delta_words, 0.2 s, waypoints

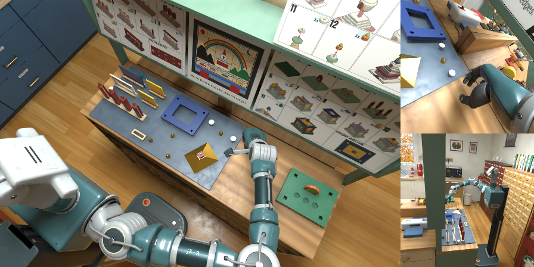R 140 946 345, 0 100 0, 0 0 100, 28, tips 15 25 125, 24 68 125, 6 68 125, -10 40 66, -21 39 60. Base. Camera 1027, -4 92 39, 100 5 0

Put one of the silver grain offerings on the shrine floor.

R left 27 down 6 away 32 ccw 3 open 1t500500500i500501500m500500500r500500500l499500500 B500500500
